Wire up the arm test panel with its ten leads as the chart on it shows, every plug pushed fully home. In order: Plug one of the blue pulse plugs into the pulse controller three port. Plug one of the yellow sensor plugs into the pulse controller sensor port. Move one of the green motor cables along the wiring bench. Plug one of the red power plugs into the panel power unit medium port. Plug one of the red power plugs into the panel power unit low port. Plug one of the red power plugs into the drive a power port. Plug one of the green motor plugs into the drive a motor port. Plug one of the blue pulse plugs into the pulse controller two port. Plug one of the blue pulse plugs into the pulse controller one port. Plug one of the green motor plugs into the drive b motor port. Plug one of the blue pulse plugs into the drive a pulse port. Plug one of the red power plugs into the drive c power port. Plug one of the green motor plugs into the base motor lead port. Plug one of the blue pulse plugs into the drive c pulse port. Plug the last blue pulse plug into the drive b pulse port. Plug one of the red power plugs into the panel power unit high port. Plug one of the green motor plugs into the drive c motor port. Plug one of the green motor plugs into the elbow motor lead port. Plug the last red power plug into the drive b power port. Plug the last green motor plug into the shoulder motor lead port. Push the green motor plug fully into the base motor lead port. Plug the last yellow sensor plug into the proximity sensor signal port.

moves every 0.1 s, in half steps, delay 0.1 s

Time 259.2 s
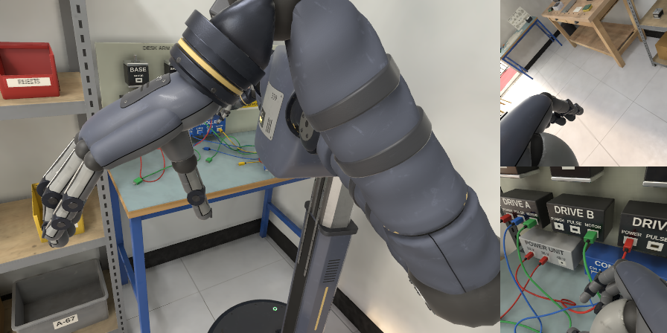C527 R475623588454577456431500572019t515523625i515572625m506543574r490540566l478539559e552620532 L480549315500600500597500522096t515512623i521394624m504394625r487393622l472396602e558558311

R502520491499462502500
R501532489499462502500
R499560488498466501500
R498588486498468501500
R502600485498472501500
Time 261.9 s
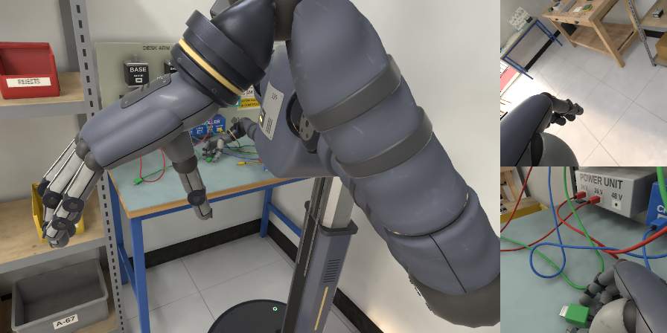C527 R471666581476575438407500536014t516527625i515569625m506543574r490540566l478539559e541623534 L480549314500600500597500522096t515512623i521394624m504394625r487393622l472396602e558558311

hold
Ri500495500
Rt499503500i500494500
Rt499499500i500498499
Rt501515496i503483495m500500499r500500499l500500499
Rt503530487i506469486m500500497r500500497l501500497
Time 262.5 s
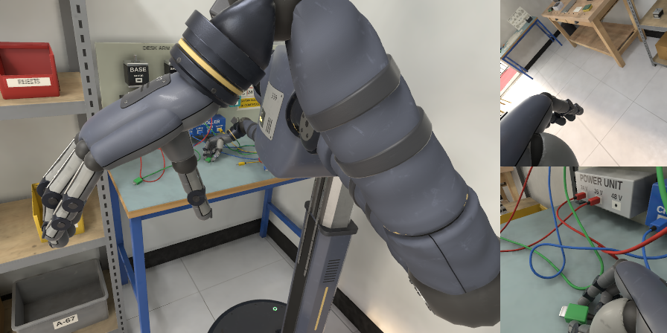C527 R471666581476575438407500536007t515531624i515565626m506543574r490540566l478539559e541623534 L480549314500600500597500522096t515512623i521394624m504394625r487393622l472396602e558558311

Rt505541479i508460478
Rm500500497r500500497
Rt504537482i507464481m500500497r500500497l501501498
Rt503533485i506467484m500500497l501500498
Rt502526490i504474490m500500497r500500497l500500498
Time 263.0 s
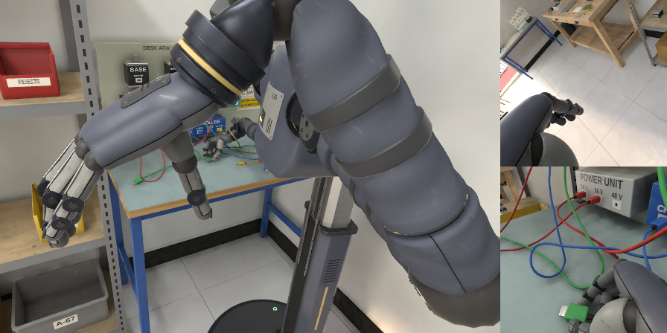C527 R471666580476575438407500536004t516533624i516562625m506543569r490540562l479540556e541623534 L480549314500600500597500522096t515512623i521394624m504394625r487393622l472396602e558558311

Rt501521492i503478492m500500497r500500497l500500498
Rm500500497l500500498
Rt502526490i500473489m500500497r500501497l500501498
Rt502520493i503479492m500500497l500501498
Rm500501498
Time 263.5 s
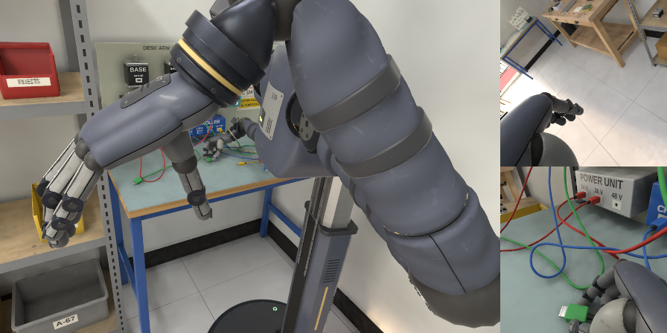C527 R471666580476575438407500536005t516533624i517563626m506544565r490540558l479540553e541623534 L480549314500600500597500522096t515512623i521394624m504394625r487393622l472396602e558558311

R500500500t502524491i502475490r500501499l500501499
R500482500500504500500t502522492i502477491m500501499l500501499
R500456500500508500500t502520493i503479492m500501499r499501499
R502428499500512500500t502520493r499501499
R504408499498514501500r500502499
